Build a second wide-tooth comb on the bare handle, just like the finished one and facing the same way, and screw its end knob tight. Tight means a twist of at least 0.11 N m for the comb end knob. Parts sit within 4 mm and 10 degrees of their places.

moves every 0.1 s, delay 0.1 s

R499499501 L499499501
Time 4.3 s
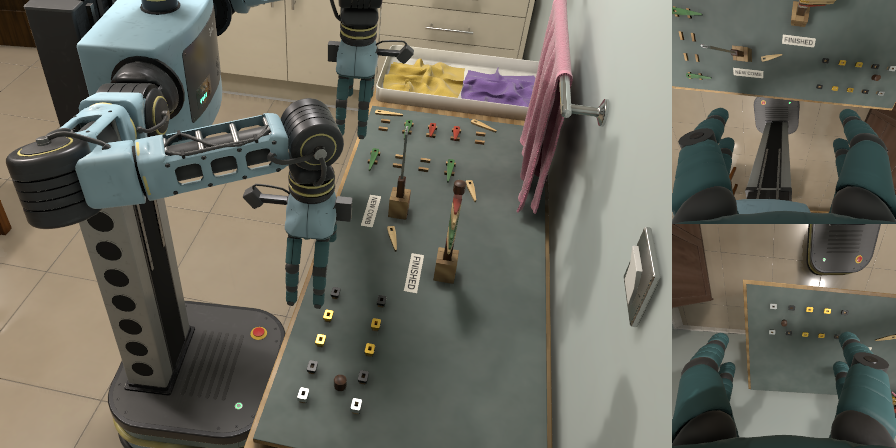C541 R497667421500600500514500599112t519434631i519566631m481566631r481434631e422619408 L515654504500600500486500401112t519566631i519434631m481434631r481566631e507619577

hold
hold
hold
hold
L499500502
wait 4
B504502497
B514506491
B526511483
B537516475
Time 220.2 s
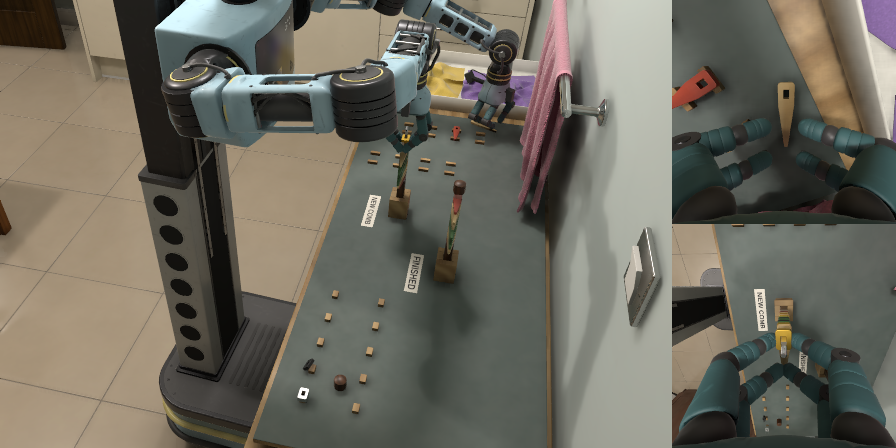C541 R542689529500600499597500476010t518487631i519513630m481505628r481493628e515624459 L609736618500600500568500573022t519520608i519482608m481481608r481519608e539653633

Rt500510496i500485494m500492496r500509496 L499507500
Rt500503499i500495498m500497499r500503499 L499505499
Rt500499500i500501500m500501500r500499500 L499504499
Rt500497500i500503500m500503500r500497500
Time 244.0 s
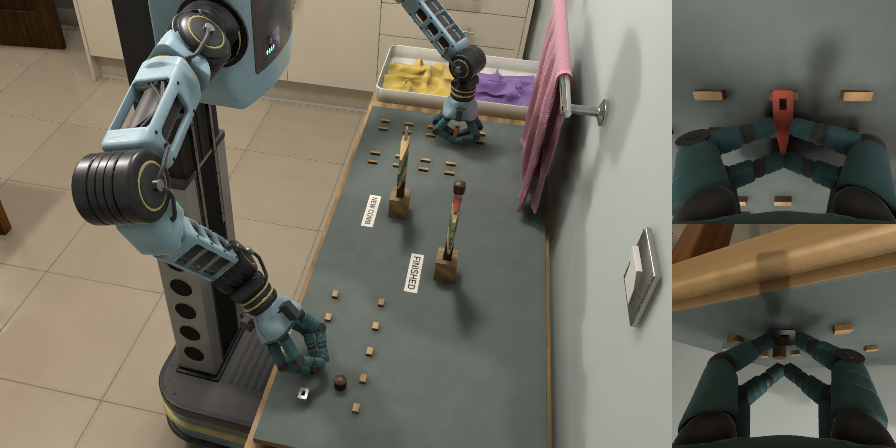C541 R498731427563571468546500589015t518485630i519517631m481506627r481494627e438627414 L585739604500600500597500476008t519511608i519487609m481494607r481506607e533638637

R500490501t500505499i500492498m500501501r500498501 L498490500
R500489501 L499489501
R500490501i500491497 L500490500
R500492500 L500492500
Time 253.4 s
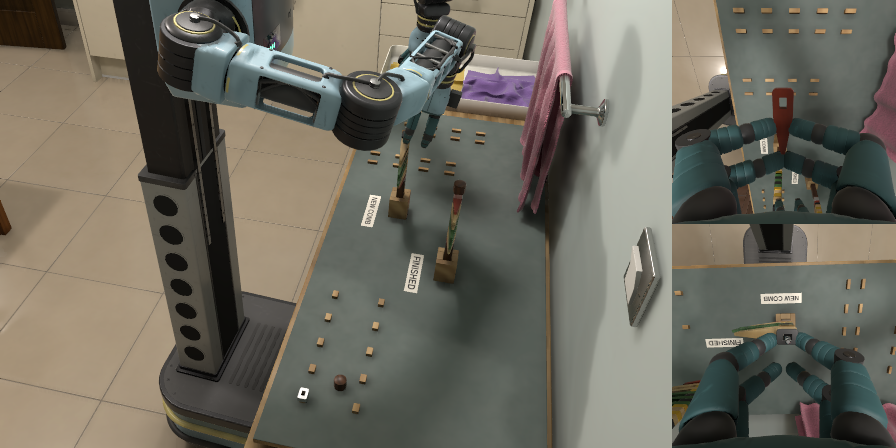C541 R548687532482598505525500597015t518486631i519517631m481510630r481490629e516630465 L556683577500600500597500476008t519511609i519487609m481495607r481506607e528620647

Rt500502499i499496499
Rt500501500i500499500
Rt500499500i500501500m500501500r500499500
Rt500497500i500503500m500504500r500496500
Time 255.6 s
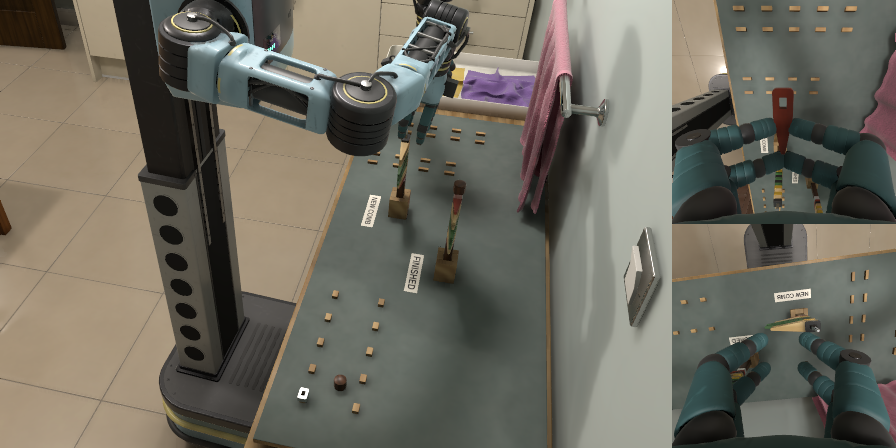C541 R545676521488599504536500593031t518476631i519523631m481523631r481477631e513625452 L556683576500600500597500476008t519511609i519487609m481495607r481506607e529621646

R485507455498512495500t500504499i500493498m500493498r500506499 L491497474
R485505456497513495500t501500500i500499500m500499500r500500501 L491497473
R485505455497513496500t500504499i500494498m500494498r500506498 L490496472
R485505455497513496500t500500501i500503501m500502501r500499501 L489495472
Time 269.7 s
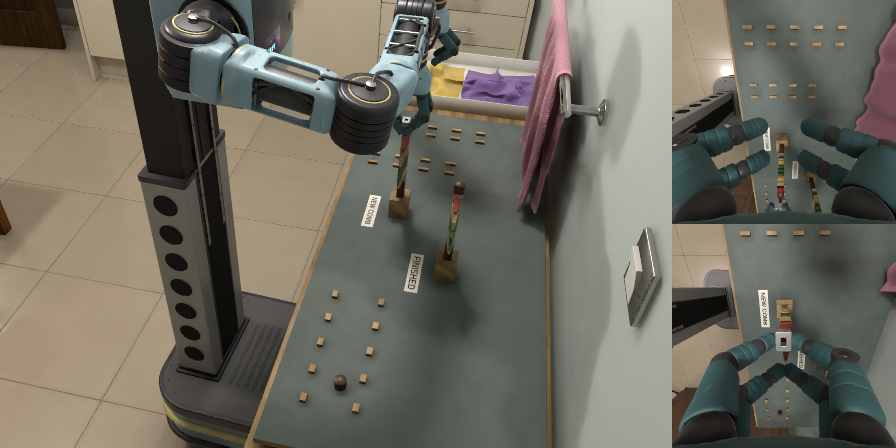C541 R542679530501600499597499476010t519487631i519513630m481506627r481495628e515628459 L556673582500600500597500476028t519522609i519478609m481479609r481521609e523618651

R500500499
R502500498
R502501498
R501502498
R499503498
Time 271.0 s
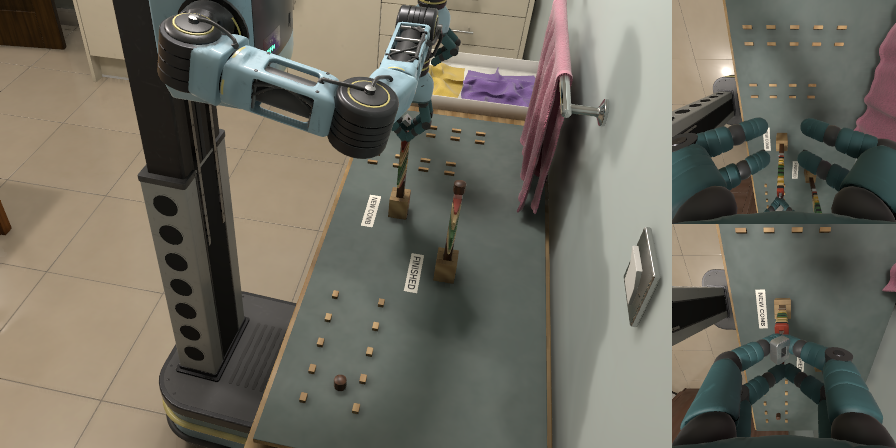C541 R543682530501600500597499476000t519493629i519502625m481505627r481496627e514629458 L557673582500600500597500476028t519522609i519478609m481479609r481521609e523618651

hold
Ri500492497
Rt500506498m500492496r500509496
Rt500503499i500493497m500494498r500506498
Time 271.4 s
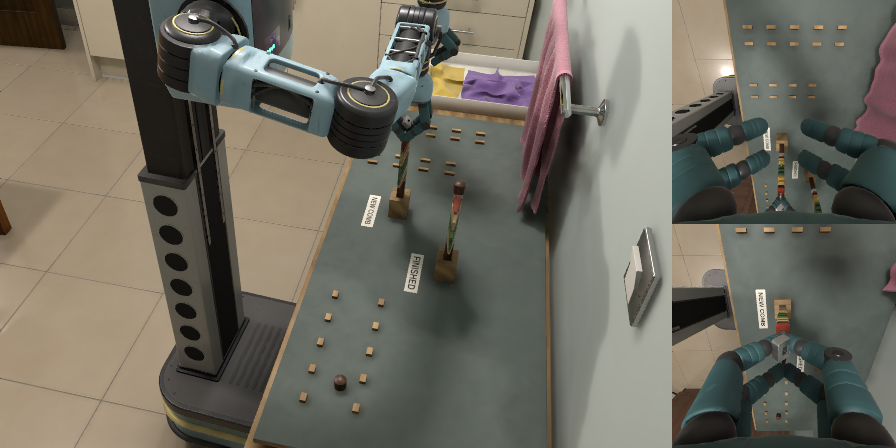C541 R543682529501600500597499476000t519495628i519504628m481504628r481496628e514629458 L556673582500600500597500476028t519522609i519478609m481479609r481521609e523618651

Rt500500501i500499500m500498500r500503500
R499498501t500498501i500502501m500500501r500500501
R499497501t500498502i500503502m500501501r500500501
R499496501i500503502m500501501r500499501
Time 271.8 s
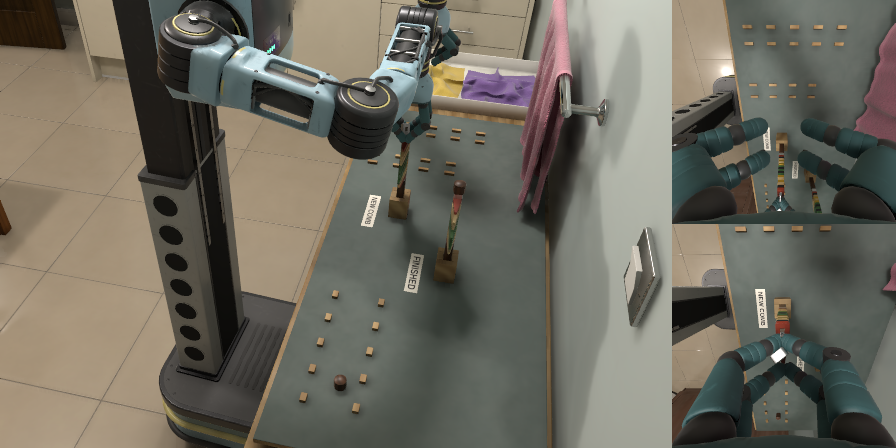C541 R543682529501600500597499476000t518495629i519503628m481506629r481495629e514629458 L556673582500600500597500476028t519522609i519478609m481479609r481521609e523618651

R499495500t500497501i500505502m500504501r500496501
R498495499t500498501m500504501
R498495499i500503501
Rt500498501i500503501r500498501
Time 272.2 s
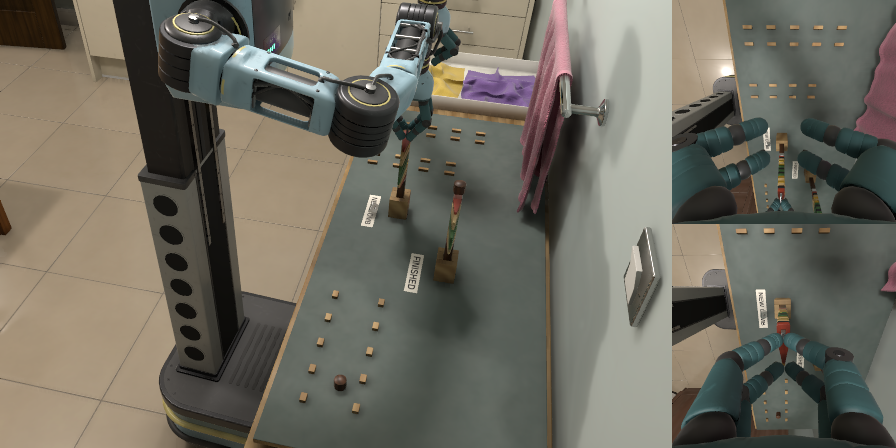C541 R543681530501600499597499476000t518491631i519508630m481509630r481492630e515629458 L557673582500600500597500476028t519522609i519478609m481479609r481521609e523618651

Rt500498500
hold
R499499500m500501501r500498501
Ri500501500r500499500
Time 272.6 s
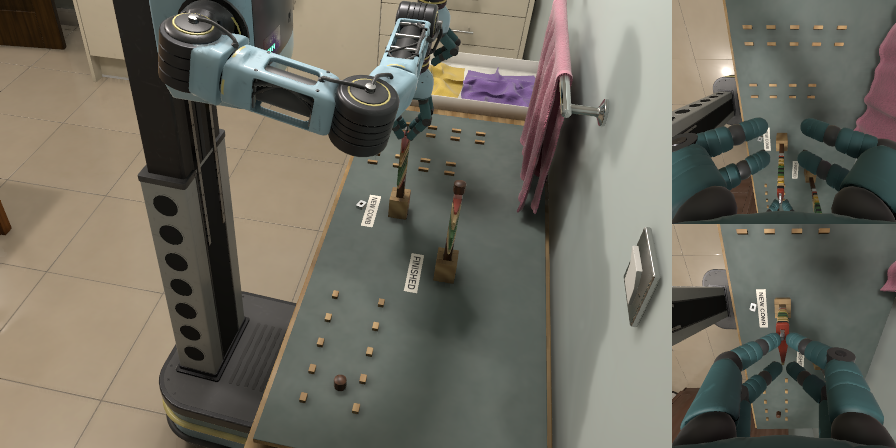C541 R543680530501600499597499476004t518489631i519510631m481510630r481490631e515629458 L556673582500600500597500476028t519522609i519478609m481479609r481521609e523618651

Rr500499500
hold
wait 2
R498500498
R497500497
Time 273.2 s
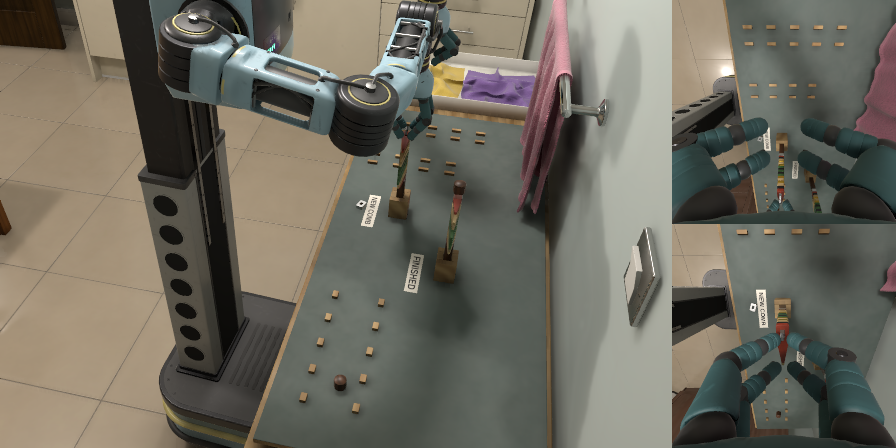C541 R543680530501600499597499476005t518489631i519511631m481511631r481489631e515629459 L556673582500600500597500476028t519522609i519478609m481479609r481521609e523618651

hold
hold
hold
R498492498t500496500i500504500m500503500r500496500
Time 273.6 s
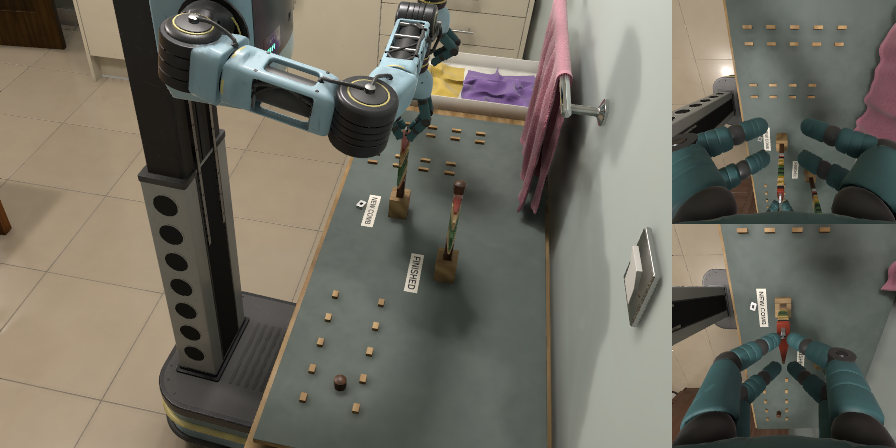C541 R542680529501600499597499476005t518489631i519511631m481511631r481489631e514629458 L556673582500600500597500476028t519522609i519478609m481479609r481521609e523618651

R497485495t500494500i500506500m500506500r500494500
R495484485t500489500i500511500m500511500r500489500
R492489475
R490496464
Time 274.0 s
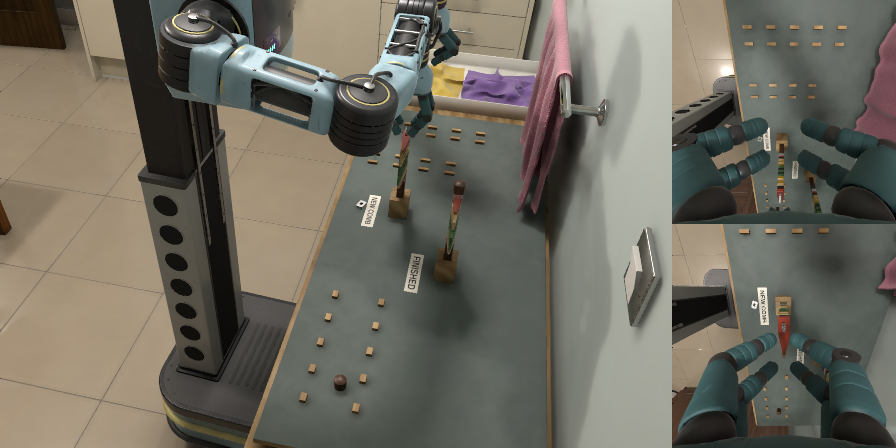C541 R542677528501600500597499476017t518483631i519516631m481516631r481484631e514627456 L557673582500600500597500476028t519522609i519478609m481479609r481521609e523618651

R488501458 L498500498500501500500
R486505455e478499461 L495503497500503500500
R485506455 L491507496500505500500i500501500r500499500
R485507455 L485513494500508500500t500499500r500499500
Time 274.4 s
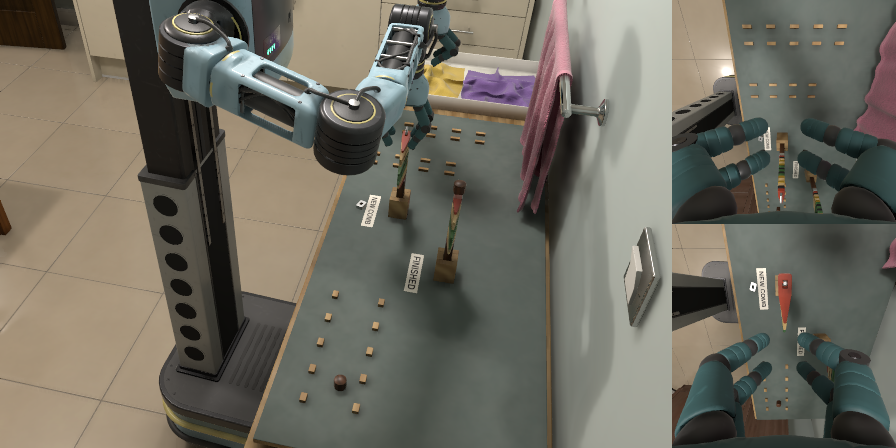C541 R538676515501600500597499476028t518478631i519522631m481522631r481478631e508627444 L556673582500600500597500475028t519522609i519478609m481479609r481521609e523618651

R486507455 L481517493500511500500r500499500
R486508455 L478520492500513500500r500501500
R487509456 L478520491500513500500i500501500m500501500r500499500
R487512457499502501500 L478521490500513500500i500501500r500501500
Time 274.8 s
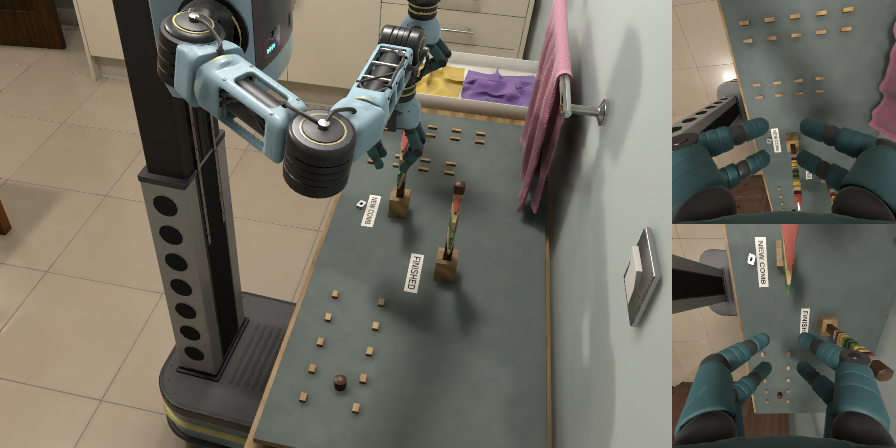C541 R533679500501600500597499477028t518478631i519522631m481522631r481478631e497627432 L551678580500600500593500464026t519521609i519479609m481479609r481521609e523619651

R488515458499503501500 L478521489500513500500i500500501r500499500
R488518459500505501500 L478521489500513500500i500499500r500501500
R489520459500505500500 L477521488500513500500i500501500r500499500
R489520460500506500500 L478522488500513500500t500499500i500500499
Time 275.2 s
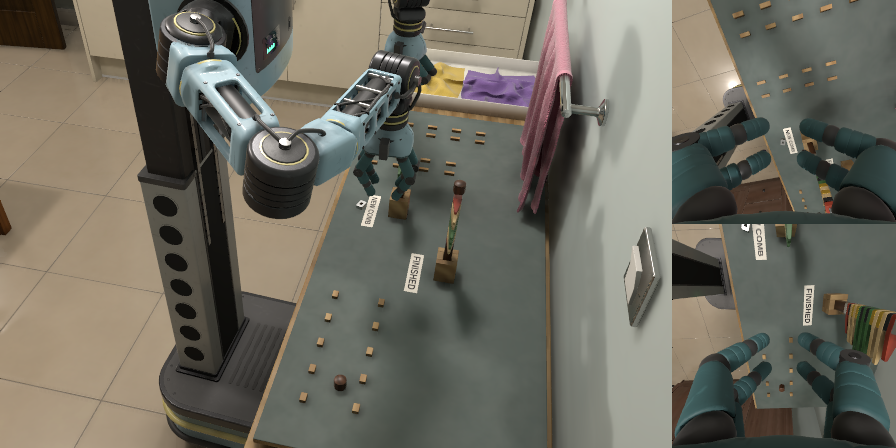C541 R529684485501600500596499474028t518478631i519522631m481522631r481478631e485628422 L544686577500600500586500450025t519521609i519479609m481480609r481521609e524622650

R490521462499506500500 L479522487500513500500e511508492
R490521462499506500500 L480522487499511500500
R490522462499506500500 L480521486499510500500
R490521460500506500500 L481522485
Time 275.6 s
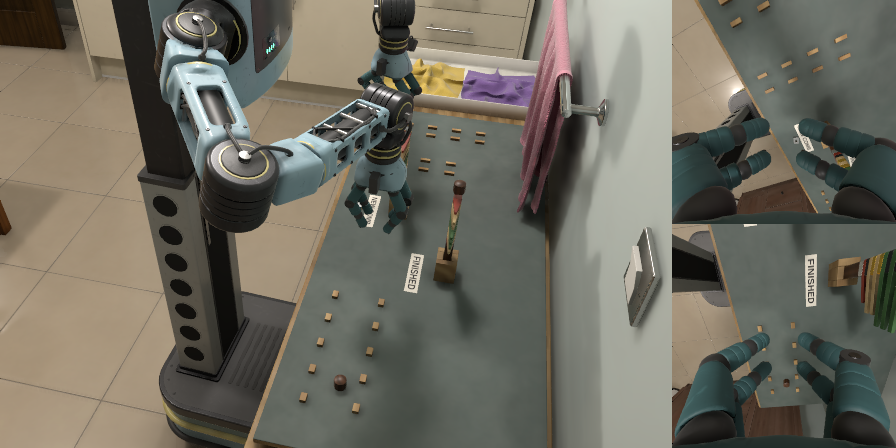C541 R525691472500600500594500467028t518478631i519522631m481522631r481478631e472628417 L536694573500600500578500437024t519520609i519480609m481480609r481520609e527625647

R490521460500506500500 L482522484
R490522460500506500500 L483522483
R490522461499506500500 L484522482
R489522461499505500500 L484523481
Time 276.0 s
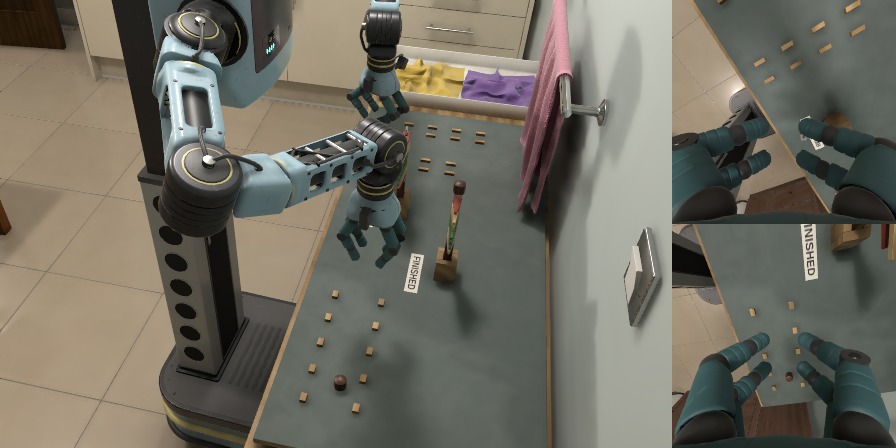C541 R522699458500600500592500460028t518478631i519522631m481522631r481478631e461628414 L530701567500600500574500433024t519520609i519480609m481480609r481520609e532630642

R489521461499504500500 L484524481
R488520461 L484523480
R487518461 L484523480
R486517460500501500500 L484523479e511520473
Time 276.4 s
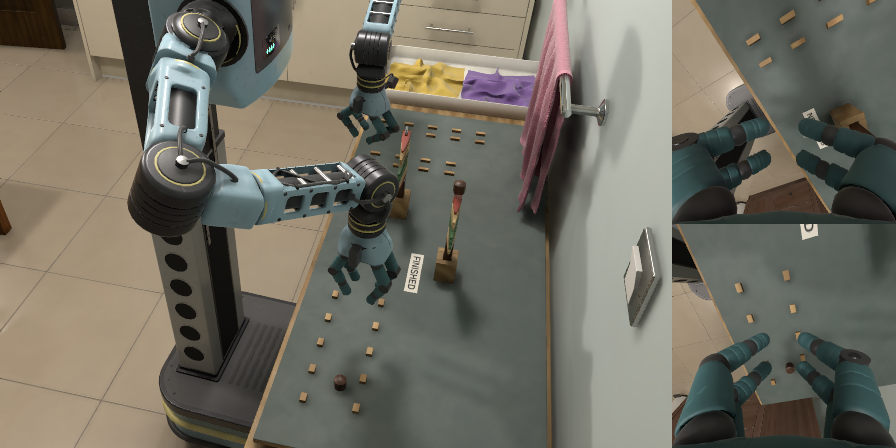C541 R518706445500600500590500456028t518478631i519522631m481522631r481478631e453626413 L525710561500600500574500433024t519520609i519480609m481480609r481520609e536637634

R485517459 L485524479
R485517459 L487523478
R486517459 L490522477
R486518461 L492521477
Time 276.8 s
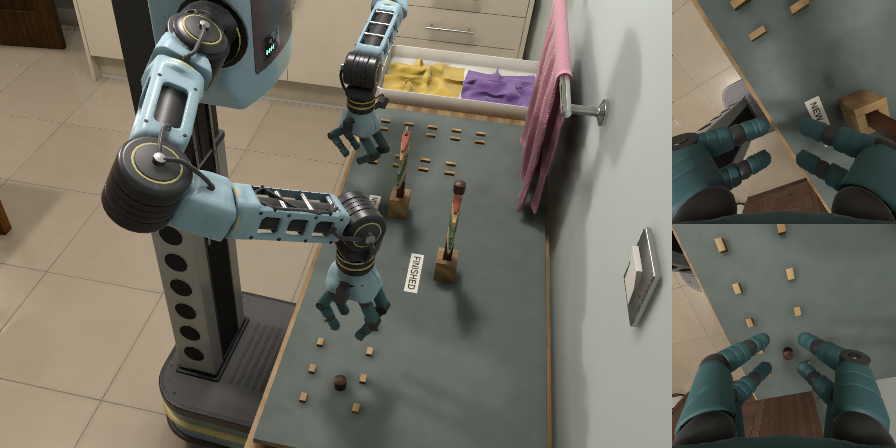C541 R513712431500600500589500455028t518478631i519522631m481522631r481478631e446624413 L520718553500600500575500433024t519520609i519480609m481480609r481520609e539645625

R487520463 L495520477
R488522471 L497519477
R490523479 L500518477
R492520487 L501517478
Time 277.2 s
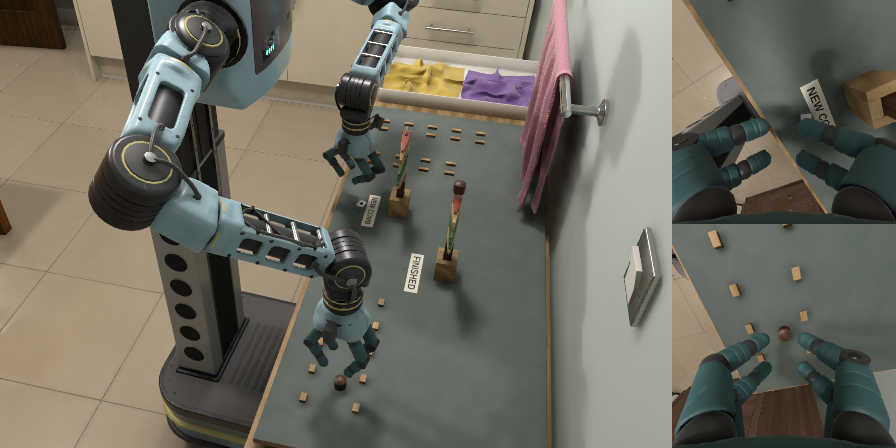C541 R508720418500600500589500455028t518478631i519522631m481522631r481478631e443624413 L518725545499600500575501433024t519520609i519480609m481480609r481520609e540651616

R494515493 L501515480
R496508497 L501511484
L501507489
L500504495
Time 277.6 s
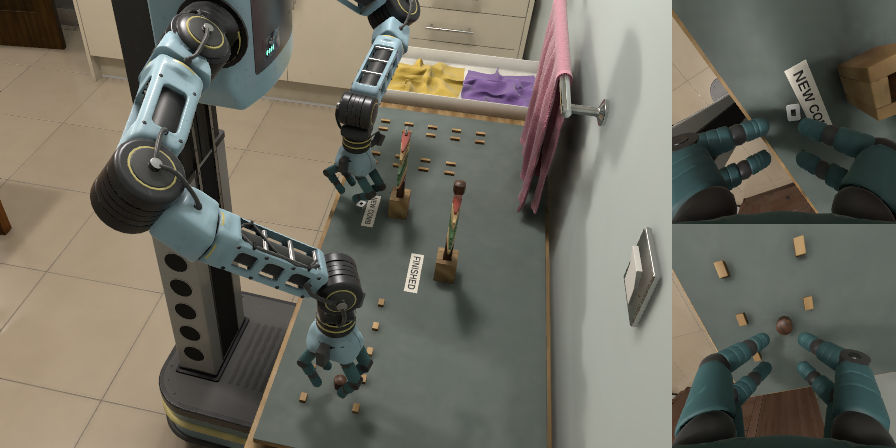C541 R506726414500600500589500455028t518478631i519522631m481522631r481478631e444625413 L518731538499600500575501433024t519520609i519480609m481480609r481520609e540655608

hold
L500500501500500499500
L500500501
hold
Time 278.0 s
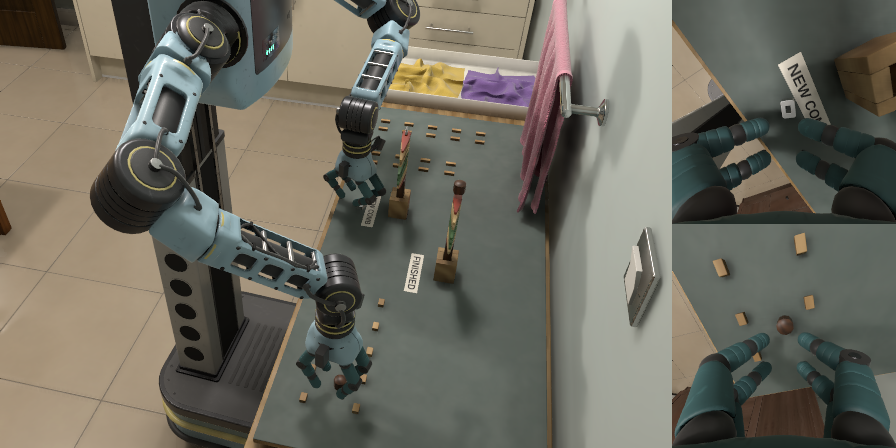C541 R506726414500600500589500455028t518478631i519522631m481522631r481478631e444625413 L518732536500600500575500433024t519520609i519480609m481480609r481520609e539656607

hold
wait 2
R501499503 L500500503
hold
hold
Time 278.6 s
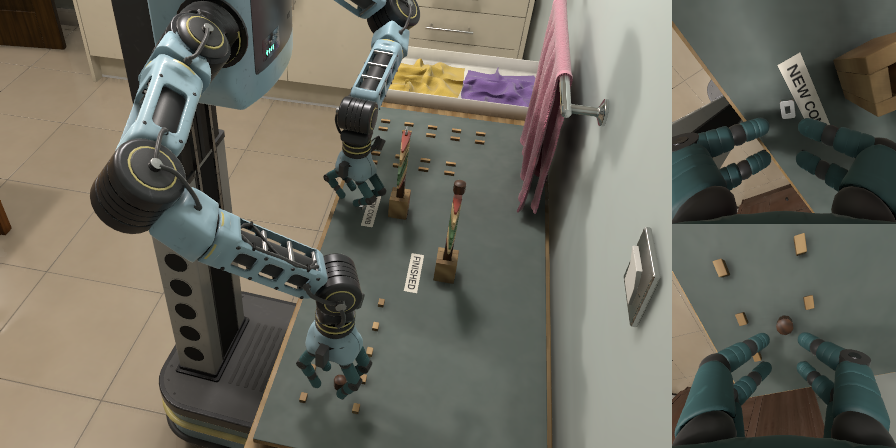C541 R506726414500600500589500455028t518478631i519522631m481522631r481478631e444625413 L518732536500600500575500433024t519520609i519480609m481480609r481520609e539656606

hold
hold
R499499501 L499503501
L500507501
L500511500
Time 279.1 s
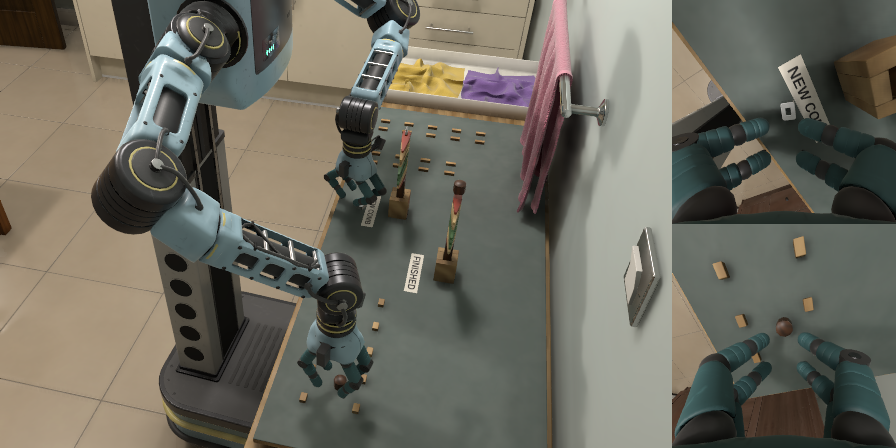C541 R506726414500600500589500455028t518478631i519522631m481522631r481478631e444626413 L519732536500600500575500433024t519520609i519480609m481480609r481520609e539656607

L501512500500499500500
L501512499
L501512499
L500510499
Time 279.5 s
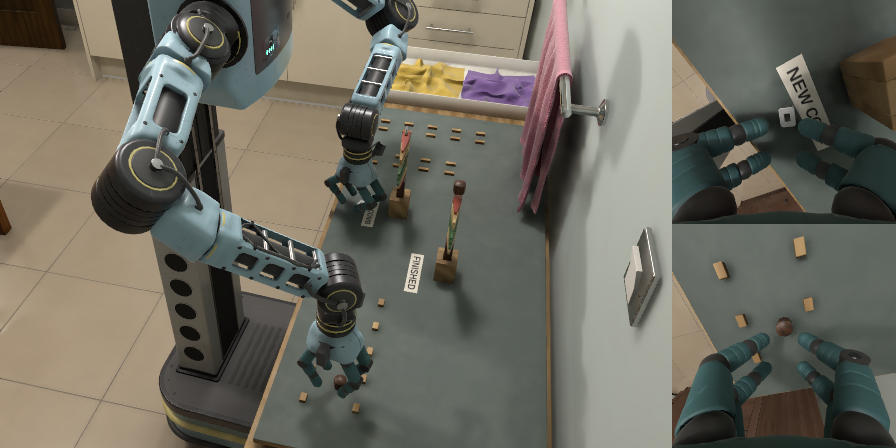C541 R506726415500600500589500455028t518478631i519522631m481522631r481478631e444626413 L519736536500600500575500434024t519520609i519480609m481480609r481520609e538657606

L499508500
L499505500
L499504501
hold
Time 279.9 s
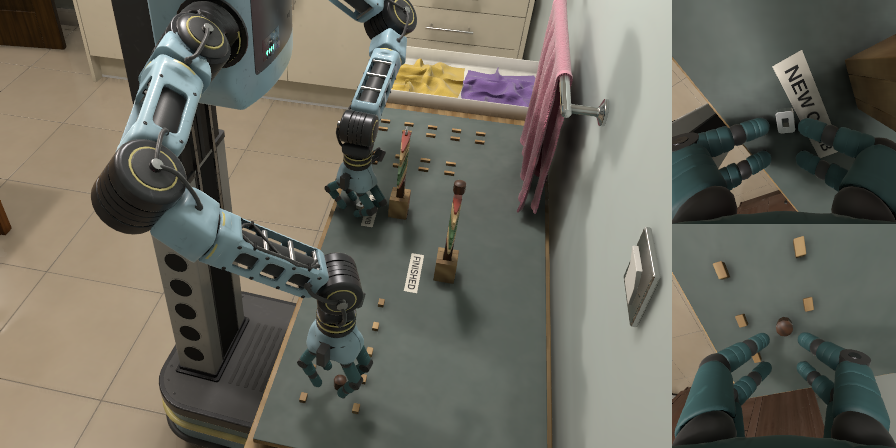C541 R506726414500600500589500455028t518478631i519522631m481522631r481478631e444626413 L519739536500600500575500434024t519520609i519480609m481480609r481520609e538658605

hold
L500500501
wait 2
Lt500495500i500504500m500505500r500495500
hold
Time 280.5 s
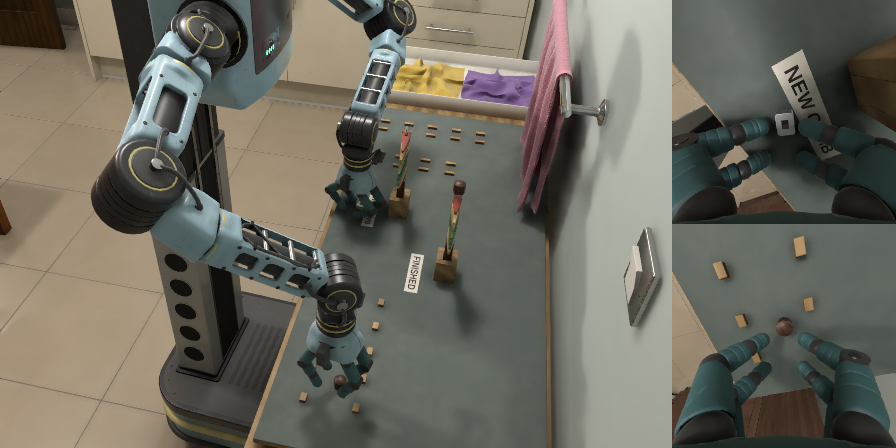C541 R506726414500600500589500455028t518478631i519522631m481522631r481478631e444626413 L519740536500600500575500434024t519520609i519480609m481480609r481520609e537659605

Li500504500r500495500
Lt500495500i500504500m500505500r500495500
Li500504500m500505500r500495500
L499500501t500495500i500504500r500495500
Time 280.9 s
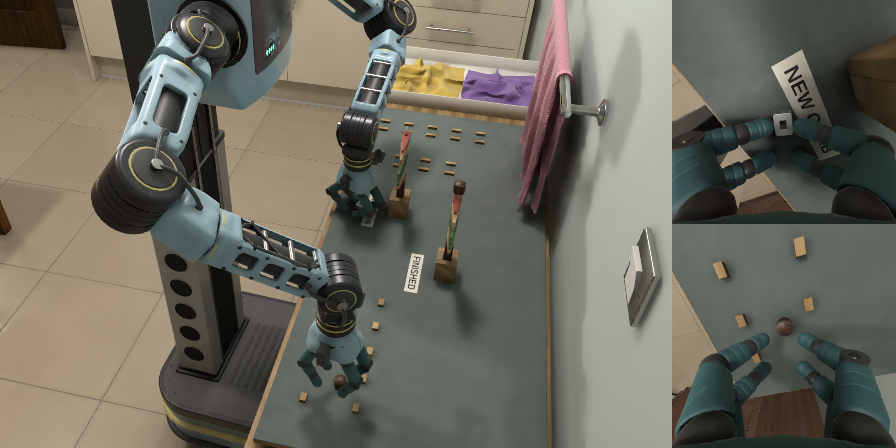C541 R506726414500600500589500455028t518478631i519522631m481522631r481478631e444626413 L519740536500600500575500434015t519515609i519484608m481485609r481514609e537659605

Lt500501500i500499500m500505500r500495500
Lm500505500r500495500
Lr500495500
Lm500505500r500495500
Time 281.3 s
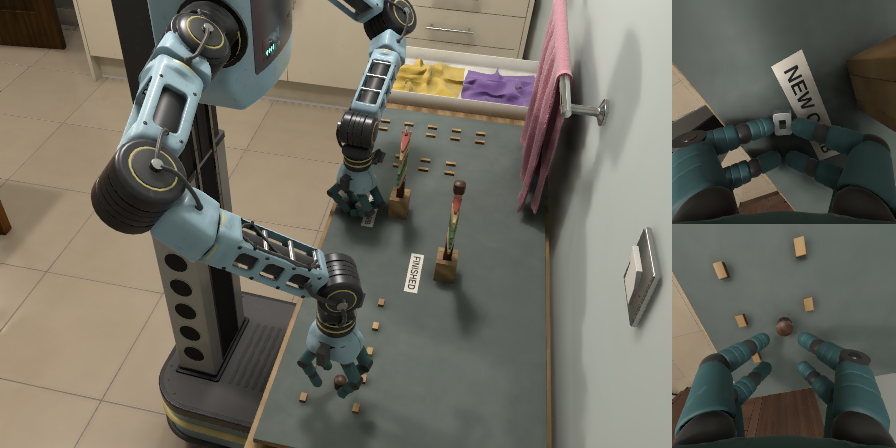C541 R506726414500600500589500455028t518478631i519522631m481522631r481478631e444626413 L519740536500600500575500434014t519514609i519484609m481490609r481509609e537659605

Lt500499500i500501500m500501500r500500499
Lt500497499i500504498m500502498r500498498
Lt500497498i500505498m500502497r500497497
Lt500497498m500503497
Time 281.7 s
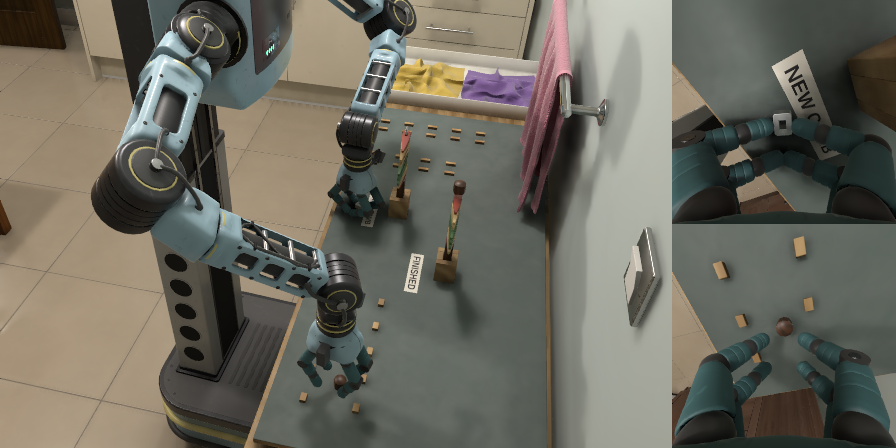C541 R506726414500600500589500455028t518478631i519522631m481522631r481478631e444626413 L519740536500600500575500434013t519514609i519484609m481493609r481507609e537659605

Lm500503498
hold
hold
L500498501
L500496501
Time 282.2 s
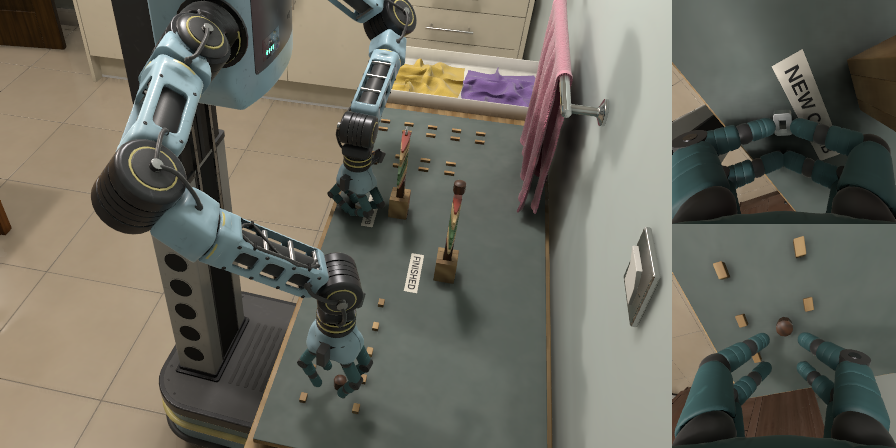C541 R506726414500600500589500455028t518478631i519522631m481522631r481478631e444626413 L519740536500600500575500434012t519513608i519485609m481493608r481506608e537659605

L499493502
L499491502
L499489502i500502499r500497498
L499488501t500499500i500502499
